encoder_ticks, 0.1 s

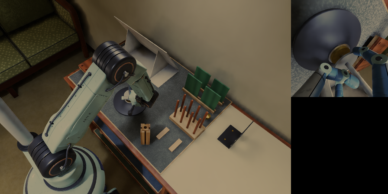R joints 3 42 117 74 39 -153, 453 131 886, 10 60 -79, 11 79 61, 60, tips 0 28 102, 37 20 148, -38 20 148. Torso joints 322. Base. Camera 52 -391 1876, 39 40 -83, 72 -69 0
2077,2522,3379,2896,2491,310,60,0,28,102,37,20,148,-38,20,148,322,0,0,2048

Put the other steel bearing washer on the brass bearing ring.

2077,2551,3373,2927,2483,273,45,0,28,102,32,18,148,-33,19,148,322,0,0,2048
